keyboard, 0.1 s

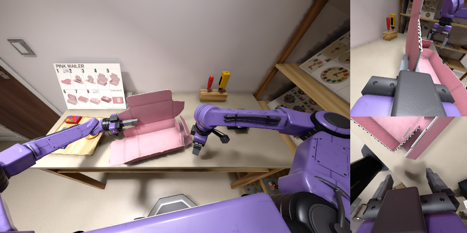R 114 518 264, 0 100 0, 40 0 92, 91. L -210 489 386, 97 3 22, 22 2 -97, 7. Base. Camera 614, 0 77 64, 100 0 0

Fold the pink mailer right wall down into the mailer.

R> a1 f7 w7 q3 L> x6
